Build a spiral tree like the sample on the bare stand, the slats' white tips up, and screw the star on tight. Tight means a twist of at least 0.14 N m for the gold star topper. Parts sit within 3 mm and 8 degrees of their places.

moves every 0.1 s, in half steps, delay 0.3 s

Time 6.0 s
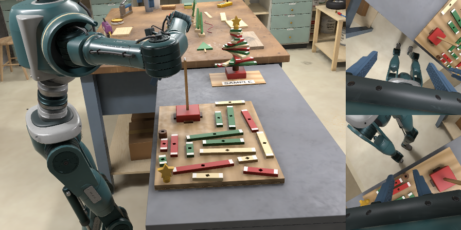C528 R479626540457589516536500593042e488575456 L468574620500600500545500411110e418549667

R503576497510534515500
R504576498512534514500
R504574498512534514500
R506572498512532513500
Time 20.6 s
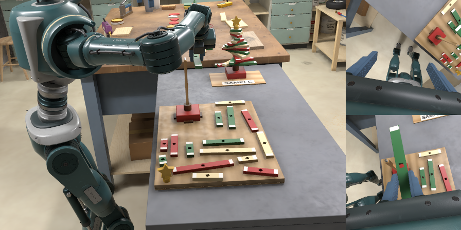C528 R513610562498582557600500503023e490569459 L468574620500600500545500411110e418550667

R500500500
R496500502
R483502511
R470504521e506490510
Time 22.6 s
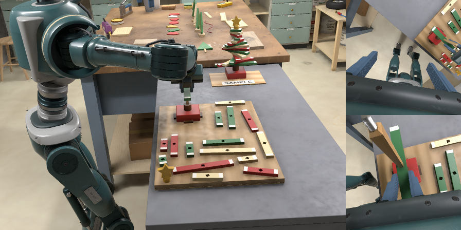C528 R504648568499582557600500502023e495579465 L468574620500600501545500411110e418550667

R501522502
R501510502500500500514
R501506502498500501513
R501502502
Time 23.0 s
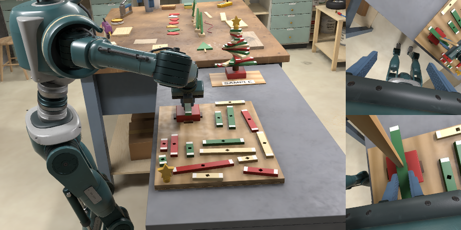C528 R504658567499582558600500502023e496583467 L468574620500600501545500411110e418550667

hold
hold
hold
hold
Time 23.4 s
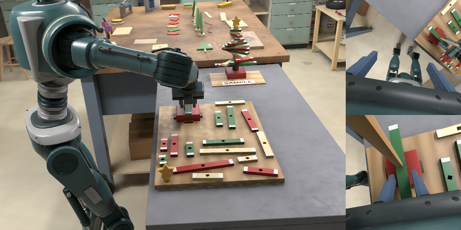C528 R504659568499582557600500502036e496584467 L468574620500600501545500411110e418550667

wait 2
R499478487
R502460473500496500500
R504464457500484500500
R506480446500472500500e473490461
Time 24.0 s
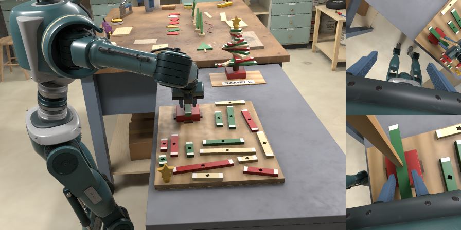C528 R504657567499582557600500502036e495583466 L469574620500600500545500411110e418550667

R508494445500466500500e478492468
R509504447501464502500
R509508447503462501500
R508508445502462499500
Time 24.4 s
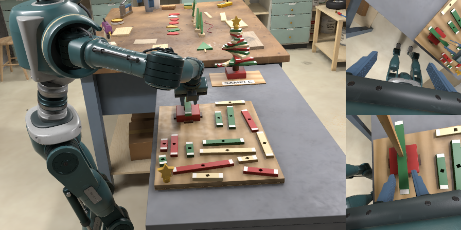C528 R506652556489582556598500519036e490580458 L468574620500600501545500411110e418550667

R510508444500462500500
R510506446500462500500
R510508446500462500500
R510508444500464500500
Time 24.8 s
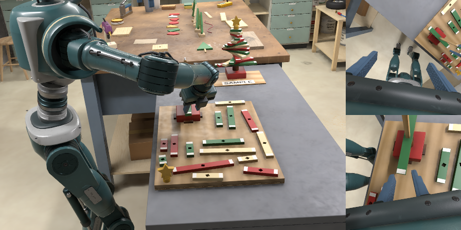C528 R508654544474582551589500545036e487582454 L468574620500600501545500411110e418550666

R509506442502464499500
R509508442502464499500
R512508443500462500500
R512508443500462500500
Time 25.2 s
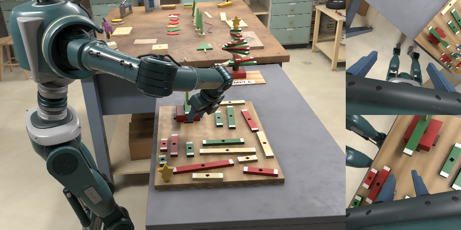C528 R510655533463582544576500565036e487583454 L468574620500600501545500411110e418550667

R512508443500464500500e508498510
R512510443500464500500e512496514
R512512445499464498500
R512514443499464498500
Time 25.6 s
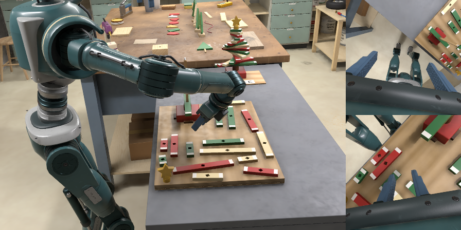C528 R512657519451582530552500585036e488583455 L468574620500600501545500411110e418550667

R512514443500462500500
R512516443500462500500
R512518445500464500500
R513518443499464498500
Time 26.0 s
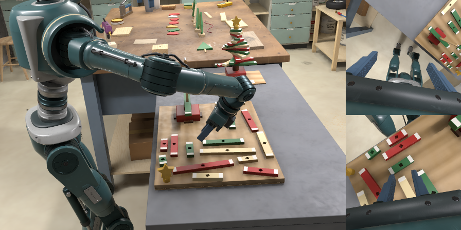C528 R515659508445582518531499595036e489583457 L468574620500600501545500411110e418550667

R514520445499464498500
R513520447498466501500
R511516457498472501500
R508512471500480500500
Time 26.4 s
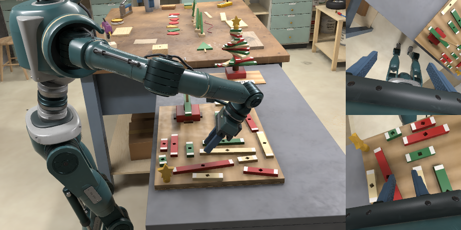C528 R517663496443582502503499600036e491585459 L468574620500600501545500411110e418550667

R502506484500488500500
R500502496
hold
hold
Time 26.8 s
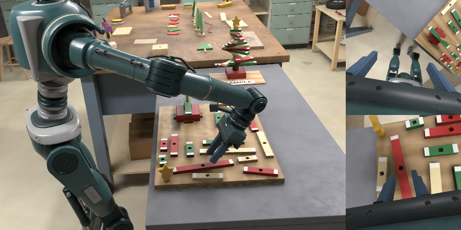C528 R519666488443582491484500599036e492586461 L468574620500600501545500411110e418550667

R501520497499500498500
R500536496
R498530496
R500514500500500500480
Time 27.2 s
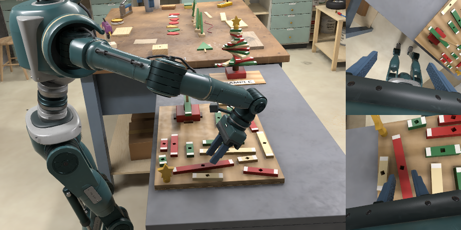C528 R520668488443582491484500599036e492587462 L468574620500600501545500411110e418550667

hold
R501502502
hold
R500502500
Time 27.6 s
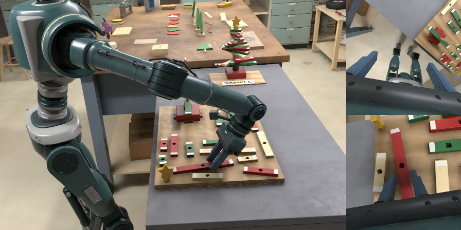C528 R519672487443582490484500599029e493589463 L468574620500600501545500411110e418550667

hold
hold
R500502500502500499490
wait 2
R501476502
R499450507500504500500e491472482
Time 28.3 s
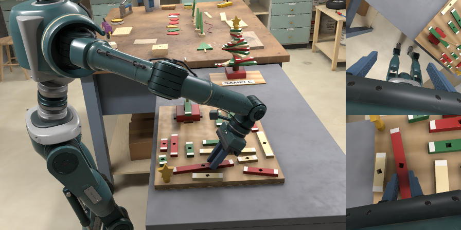C528 R519672487443582491484500599023e493589463 L468574620500600501545500411110e418550667

R492434527500514500500
R484434552498526501500
R481438566499534503500
R482444572501536502500
